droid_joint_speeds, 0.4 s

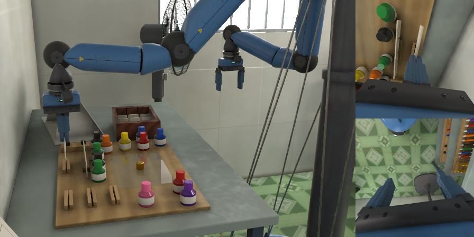R joints 0 -6 117 0 -111 33, 391 -216 120, 0 0 -100, 54 84 0, 94. L joints 46 35 60 0 -95 -86, 467 616 118, 0 0 -100, 65 76 0, 2. Torso joints 765. Base. Camera -396 1317 496, 54 -79 -29, -82 -57 1

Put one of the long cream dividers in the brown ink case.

[0.00, 0.00, 0.00, 0.00, 0.00, 0.00, 0.00, -0.21, -0.43, 0.81, 0.00, -0.38, 0.21, 1.00, 0.000, 0.000, 0.000, 0.000]
